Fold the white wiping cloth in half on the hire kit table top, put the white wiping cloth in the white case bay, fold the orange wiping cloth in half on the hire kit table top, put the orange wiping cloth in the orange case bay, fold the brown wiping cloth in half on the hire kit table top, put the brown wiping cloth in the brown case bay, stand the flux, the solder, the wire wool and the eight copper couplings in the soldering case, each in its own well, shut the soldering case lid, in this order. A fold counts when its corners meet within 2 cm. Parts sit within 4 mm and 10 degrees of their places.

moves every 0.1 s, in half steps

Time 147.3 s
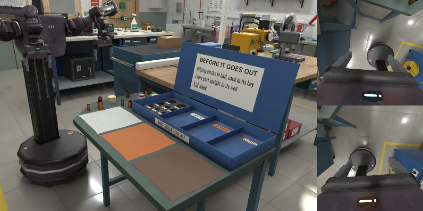C522 R339591595500600500431500428110e268514578 L413590669500600500431500428110e415513743

R497498501 L497498501
R497494501 L497494501
R499484502e504486500 L499484502e500486496
R499472502e504470500 L499470502e502470496
R497458501e503460499 L497458501e502460496
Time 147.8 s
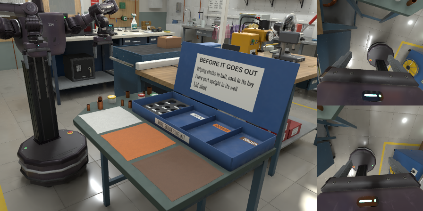C522 R339586595500600500431500428110e269510578 L413585669500600500431500428110e415510743

R497448501e502456501 L497450501e500456496
R497450501e504458502 L497450501e500456496
R499458502e504460500 L497456501e500458496
R499462502e504462500 L497460501e500460496
R499464502e504464500 L499464502e502462496
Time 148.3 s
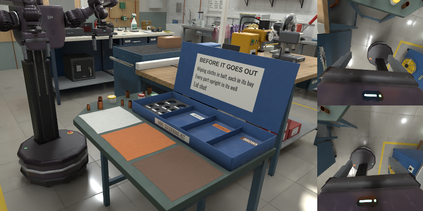C522 R339574595500600500431500428110e268499578 L413573669500600500431500428110e415498743

R497462501e503464499 L499464502e502462496
R497458501e503462499 L497460501e502462496
R497460501e503460499 L497460501e502462496
R497460501e504460500 L497460501e502460496
R499460502e504460500 L497460501e500458496
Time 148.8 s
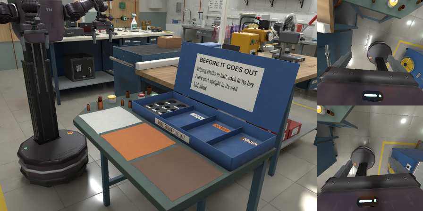C522 R339563595500600500431500428110e268488578 L413562669500600500431500428110e415488743

R499464502e504462500 L497462501e502460496
R497474501e504466497 L499472502e504464495
R496488503 L499488502
hold
hold
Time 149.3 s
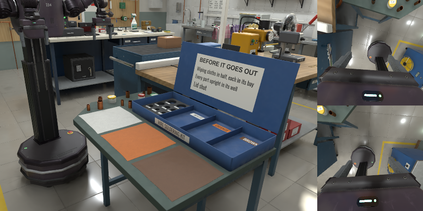C522 R339559595500600500431500428110e269481578 L413558669500600500431500428110e415481743

hold
hold
hold
B502499500
B505496500
L498498499 B510491500
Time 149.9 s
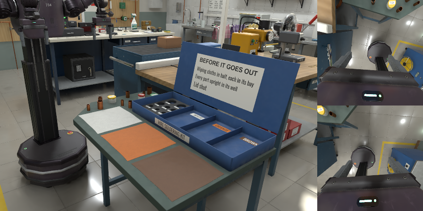C522 R340558594500600500431500428110e269481577 L414558668500600500431500428110e415481741

B514487500
B519484500
B523481500
R498498499 B527477500
B530474501
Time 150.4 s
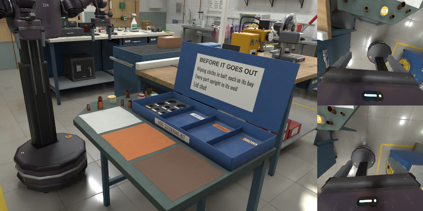C522 R342559578500600500431500428110e270481562 L415558651500600500431500428110e417481727

B534472501
B537469500
B540466500
B543463501
B546461501
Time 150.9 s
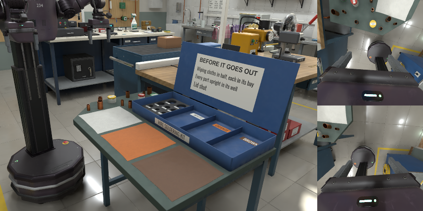C522 R345558549500600500431500428110e274481535 L418558623500600500431500428110e420481700

B548460500
B549459500
B551457500
B552456501
B553456501
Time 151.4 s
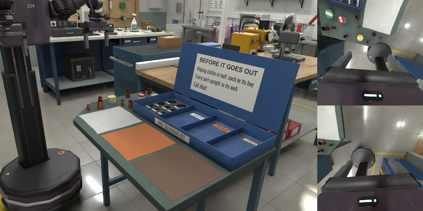C522 R349558513500600500431500428110e278481498 L422558587500600500431500427110e423481664

B553456500
B552455500
B552456501
B551457501
B550458500
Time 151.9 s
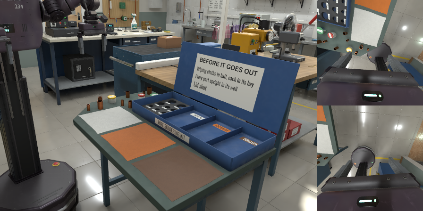C522 R353559475500600500431500428110e282481461 L426558549500600500431500427110e427481626

B548459500
B547461500
B544463501
B542465501
B538467500
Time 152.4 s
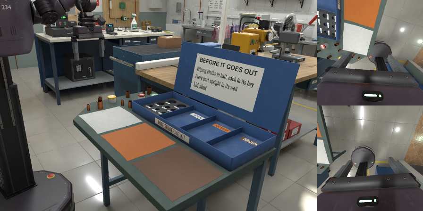C522 R357559443500600500431500427110e286481428 L430558517500600500431500427110e431481594

B535470500
B532473500
B529476500
B525479501
B520483501
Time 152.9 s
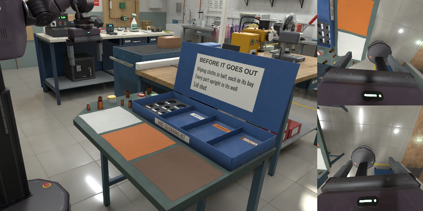C522 R359559421500600500431500427110e288481405 L432558496500600500431500427110e433481571

B516486500
B512490500
B507494500
hold
B501499503
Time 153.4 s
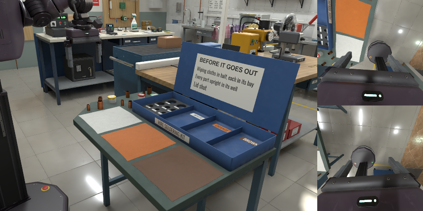C522 R360559416500600500431500427110e289481398 L433558490500600500431500427110e434481564

B502498510
B504496517
B506495524
B509493531
B510492537
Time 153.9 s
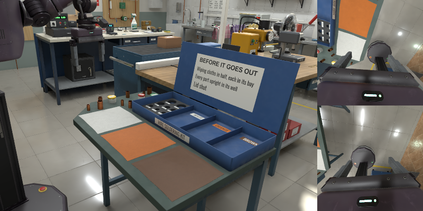C522 R369559416500600500438500422110e299481393 L436558496500600500438500421110e431481569

B511491544
B513490550
B514489555
B515488560
B517487565
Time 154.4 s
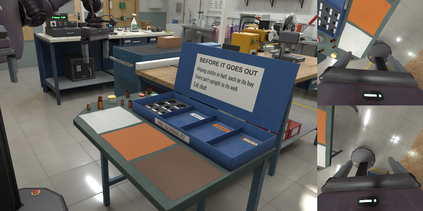C522 R391558420500600500456500410110e326481382 L439558512500600500456500410110e421481581

B518486570
B519485573
B520485576
B521485578
B521484581
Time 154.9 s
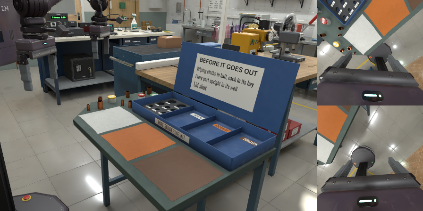C522 R420559431500600500483500401110e367481377 L439558534500600500484500401110e402481595

B521484582
B521484582
B522484582
B521484582
B521484580
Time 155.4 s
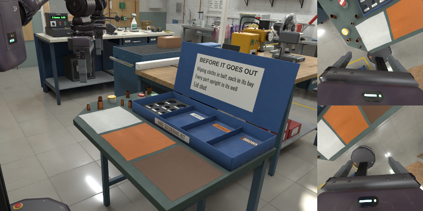C522 R446559453500600500515500401110e412481385 L432558557500600500515500401110e377481603

B520485578
B520485575
B519486572
B518486568
B516487564
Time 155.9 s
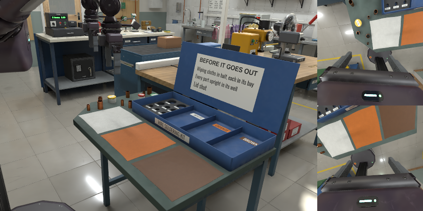C522 R462559479500600500542500409110e450481404 L420558574500600500542500409110e354481603

B515488559
B514489554
B512490548
B511492543
B509493536
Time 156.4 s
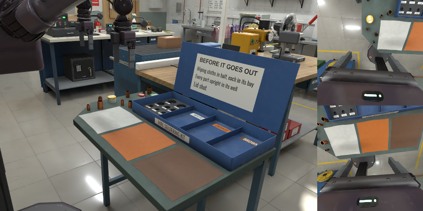C522 R469559498500600500558500419110e471481424 L409558584500600500559500419110e338481599

B507494529
B505495522
B504497515
B502498508
hold
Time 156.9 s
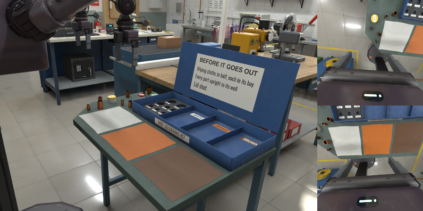C522 R470558505500600500563500423110e479481432 L405558587500600500564500423110e332481597

hold
hold
B498502496
B494510485
B488520468
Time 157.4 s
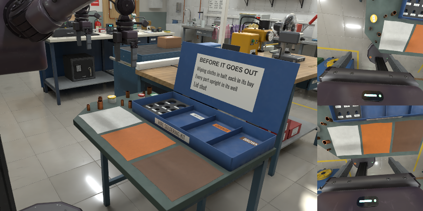C522 R469559502499600500561500421110e476481430 L407558586499600500561500421110e333481598

B482530453
B478537442
B476542435
B475543434
B476540437
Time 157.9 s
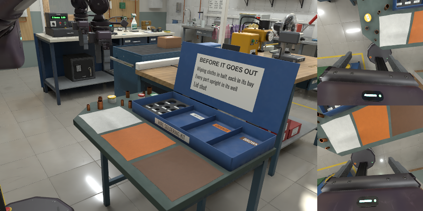C522 R447558487500600500541500409110e442481416 L406557583500600500541500409110e339481611

B480535444
B484527456
B489518471
B495508487
hold
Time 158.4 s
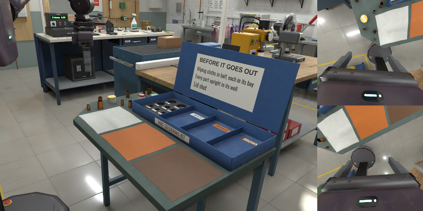C522 R437558482500600500530500404110e418481411 L408558582500600500530500405110e345481619

hold
hold
hold
hold
hold
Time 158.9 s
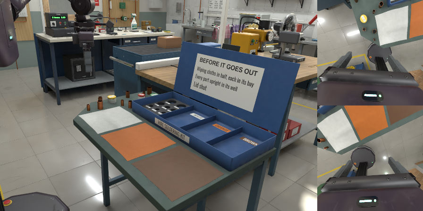C522 R437558481500600500530500405110e418481411 L408558582500600500530500405110e345481619

hold
hold
R497508507500498500500e501492512 L519504492500498500500e522486486
R491518518501494498493e501482521 L541512484500494500493e541476473
R488532530501490498500e503476530 L562520476500490500500e563480466
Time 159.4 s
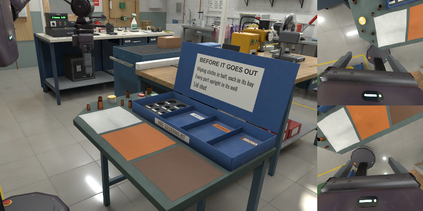C522 R436561484501600500533500405110e418479413 L414560580499600500533500406110e349478616

R487542538501488498488e512486539 L577528472500488500488e581492461
R487546541502488496500e521500541 L584534471501488498500e584504458
R486548540502488496495e525510541 L584536473501488498490e580512456
R485548541502488496500e526514543 L577538472499488497500e576518456
R486546544504488497495e526516548 L568542473499488497495
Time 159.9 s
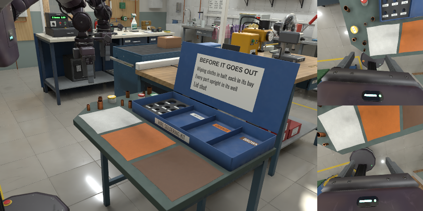C522 R433575496503600501544500410088e423479425 L437570572499600500544500410088e370479605

R487548547504488495500 L560546475501488498500
R487550547503490495495 L558552476501490498495
R486552544502490496500 L551554477499490497500
R488554545504490497495 L543554480499490497494
R487554547504492495500e517528557 L533554482500492500500e540552472
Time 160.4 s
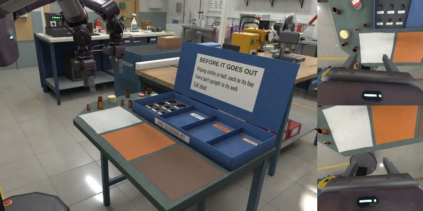C522 R430590509506600504552500415078e430485439 L452585566500600500552500415077e385488595

R487554547503492495492e514528560 L526556483500492500492e536560480
R487556547503492495500e512534559 L520562485501492498500e532558480
R489558550504492495492e515552552 L518568484501494498492e527556475
R489560550504494495500e516572545 L517572484501494498500e527564475
R489562552505494494492e514586540 L517574484498494499493e524570474
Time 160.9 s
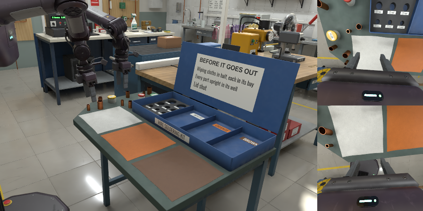C522 R427606523510599507558500418055e434498454 L458604562500600500558500419055e393504589

R489564550505494494500e509592537 L513576486498494499500e518564471
R490562549504496495496e499574539 L511574492501496498496e516564470
R493550539504496495500 L504560495501496498500
R495536529 L499544497
R498516514 L498522499
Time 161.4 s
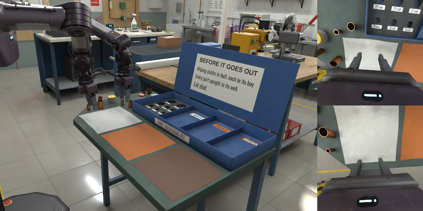C522 R426621534513599511561500421050e434515465 L460621561500600500561500421050e396518584

R496504503501500498500
R499498497
hold
hold
hold
L496496500
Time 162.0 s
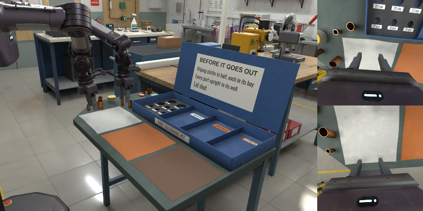C522 R426621534514598511561500421050e434515465 L461621561500600500561500421050e396519584

R496496498 L494496499
hold
hold
hold
R498506499 L496506498
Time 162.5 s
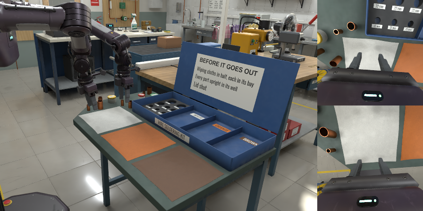C522 R426620534514598511561500421050e434515465 L460621561500600500561500421050e396519584

R498514499 L496514498
R498524499 L497520496
R498530499 L499526497
R497532501e496532503 L497530496e503534484
R497532501e496540498 L496530498e503540484
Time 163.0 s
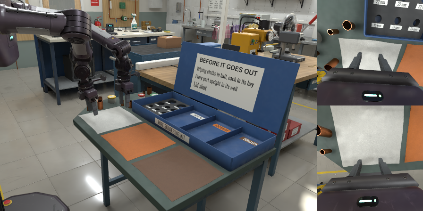C522 R426628535514598511561500420050e433520466 L460628560500600500561500421050e396524582

R498532499e496536498 L496532498
R499532497 L496532498
R498532499 L495530496502500501500
R498530499 L495528496
R496524498 L495524497
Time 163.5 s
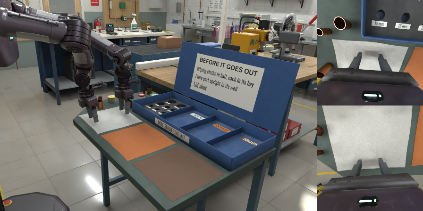C522 R426637534514598511561500421050e432528466 L460637560499600500561501421050e397531578

R498516499 L496516500
L498506499
R498500499 L496500498
hold
hold
hold
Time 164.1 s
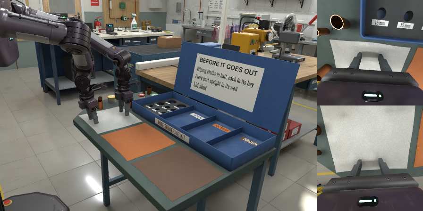C522 R425639535514598511561500421050e432529467 L460639560500600500561501421050e397532577

R500502500 L497500501
R500504500 L496504500
R498504499 L496504498
R498504499 L496504498
R499504497 L496504498
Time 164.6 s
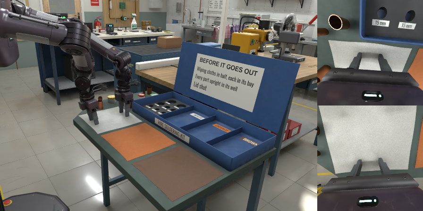C522 R426640535514598511561500421050e431530467 L460640560499600500561501421050e397533576

R499504497 L496504498
L496504498
hold
L496504498
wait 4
R498506499500500500496 L496504498500500500496
hold
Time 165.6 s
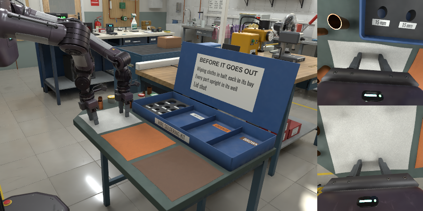C522 R426640535514598511561500421050e431530467 L460640560500600500561500421050e397534576

R498504499
hold
R499504497 L496504500
hold
R499504497500500500495 L496504500500500500495
hold
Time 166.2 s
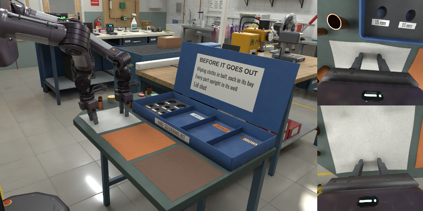C522 R426640535514598511561500420042e431530467 L460640560500600500561500421042e397534576

hold
hold
R498504499500498500496 L496504500500500500495
hold
R498504499500500500497
hold
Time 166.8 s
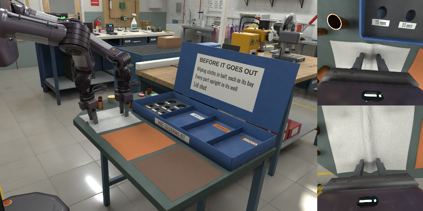C522 R426640535514598511561500421036e431530467 L460640560500600500561500421038e396534576

R499506497500500500497 L496504500500500500495
hold
R499504497
hold
R498504499500500500496 L496504498500500500496
hold
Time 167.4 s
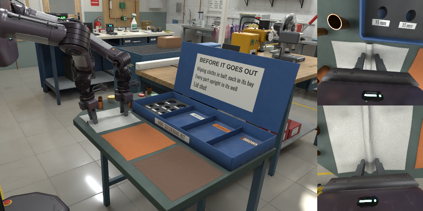C522 R426640535514598511561500421030e431530467 L460640560500600500561500421030e396534576

R498506499500500500497
hold
R499504497500500500497 L496504498500500500495
hold
hold
hold
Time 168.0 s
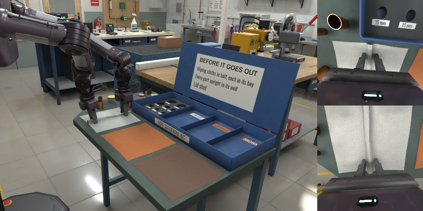C522 R426640535514598511561500421025e431530467 L460640560500600500561500421026e396534576

R499504497500500500495 L496504500500500500495
hold
R498506499
hold
R499504497500502500496 L496504500500500500495
hold
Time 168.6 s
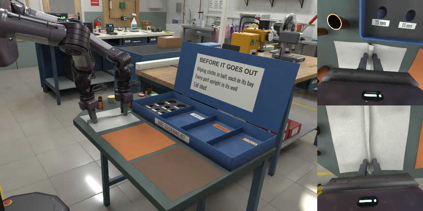C522 R426640535514598511561500421017e431530467 L460640560500600500561500421017e396534576

R498504499500500500497
hold
R499506497500500500497 L496504500500500500495
hold
R499504497
hold
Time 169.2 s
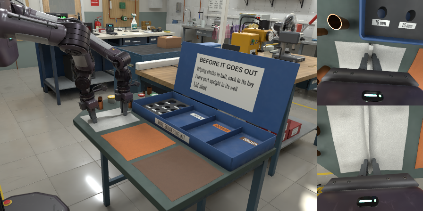C522 R426640535514598511561500421012e431530467 L460640560500600500561500421013e396534576

R498504499500500500497 L496506498500500500497
R498506499500500500506 L496504498500500500497
L496504498500500500497
R499504497
R499504497500500500505
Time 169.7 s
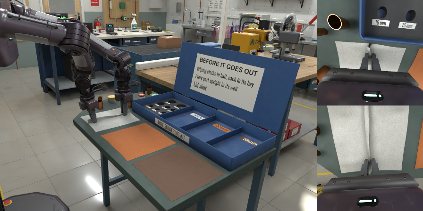C522 R426640535514598511561500421009e431530467 L460640560500600500561500421009e396534576

hold
L496504500500500500497
hold
R496506498500500500490 L496506498
hold
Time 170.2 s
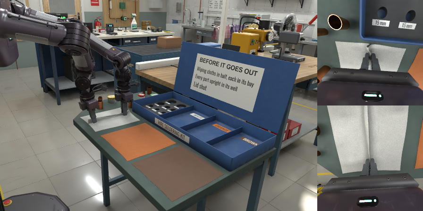C522 R426640535514598511561500421002e431530467 L460640560500600500561500421007e396534576

L496504498
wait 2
R496504498
hold
R496504498499500502500
hold
R496506498
hold
L496504498
R496504498
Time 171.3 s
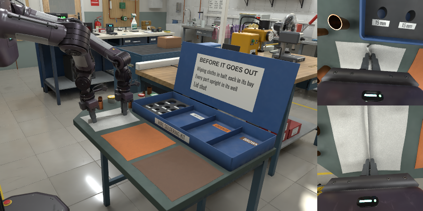C522 R426640535514598511561500421002e431531467 L460640560500600500561500421007e397534576

hold
hold
hold
R496506498
hold
hold
R496504498
hold
hold
R496506498
hold
hold
R496504498
hold
hold
R496506498
L496502498
hold
R496504498 L496504498
hold
hold
hold
R496506498
hold
hold
hold
R496504498
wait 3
R496506498
hold
hold
R496504498
hold
hold
R496506498
hold
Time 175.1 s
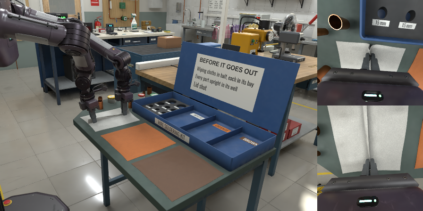C522 R426640535514598511561500421002e431531467 L460640560500600500561500421004e396534576

hold
R496504498
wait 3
R496506498 L496502498
hold
hold
R497500496 L496498498
R497492496 L496490498
R495484496 L498482499
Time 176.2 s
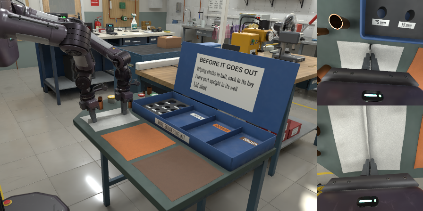C522 R426639535513598511561501421002e432530466 L460639560500600500561500420003e396533577

R495476496 L497472501500498500495
R495472497 L497470501
R496470498498500499500 L497470501
R497472496 L497470501
R496472498 L497468501
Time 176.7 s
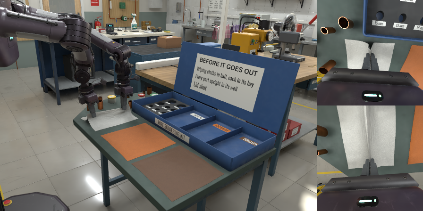C522 R426632534514598511561500421002e433527465 L459632560499600500561500421002e396529581

R499470497 L497468501
R499470497e504480497 L497468501
R499470497e503480499 L498468499
R499468497e504480497 L499468497
R499470497 L499468497
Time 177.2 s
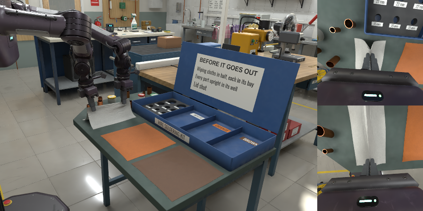C522 R426623534514598511561500421002e434521464 L459623559500600500561500421002e396524584

R502470496 L501468498
R503472495 L502470496
R502476492 L501476494e505484489
R502478490 L502478490
R505480489 L505480489
